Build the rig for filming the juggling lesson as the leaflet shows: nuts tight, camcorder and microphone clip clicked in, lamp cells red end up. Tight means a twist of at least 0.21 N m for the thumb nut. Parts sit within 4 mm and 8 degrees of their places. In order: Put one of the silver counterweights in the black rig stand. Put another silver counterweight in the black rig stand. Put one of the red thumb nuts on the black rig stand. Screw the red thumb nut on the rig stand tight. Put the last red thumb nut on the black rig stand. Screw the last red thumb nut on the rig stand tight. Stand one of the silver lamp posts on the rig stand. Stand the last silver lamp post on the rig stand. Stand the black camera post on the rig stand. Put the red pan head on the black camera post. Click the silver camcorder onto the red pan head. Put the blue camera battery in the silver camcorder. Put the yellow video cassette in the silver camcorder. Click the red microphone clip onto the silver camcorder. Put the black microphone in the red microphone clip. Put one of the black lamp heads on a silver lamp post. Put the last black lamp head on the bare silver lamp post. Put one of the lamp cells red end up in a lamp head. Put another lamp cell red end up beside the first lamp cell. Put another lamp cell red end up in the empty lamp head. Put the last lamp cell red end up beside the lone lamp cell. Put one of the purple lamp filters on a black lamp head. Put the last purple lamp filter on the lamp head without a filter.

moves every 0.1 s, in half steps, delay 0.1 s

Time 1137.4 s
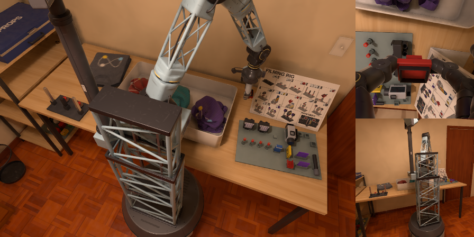C553 R592731477504600502526497596049t500462675i530595676m500534677r470594676e524573440

R374498568499502497500
R377498563
R378500559501502498500
R379502558
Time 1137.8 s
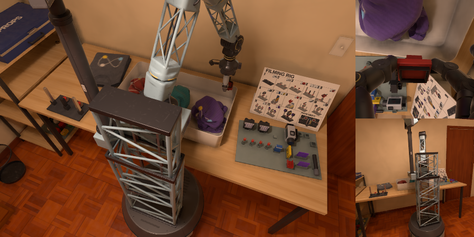C553 R566730492507600501527497596049t500462675i530595676m500534677r470594676e509569443

R379502558498502499500
R379504558499502497500
R381504558
R378500555501502498500
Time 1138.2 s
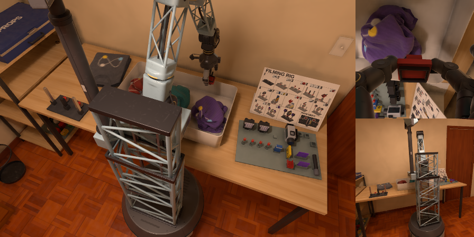C553 R541731504509600500529498596049t500462675i530595676m500534677r470594676e498568447

R376494551498502499500
R374490551498500499500
R371496551499500497500
R367502552499502497500
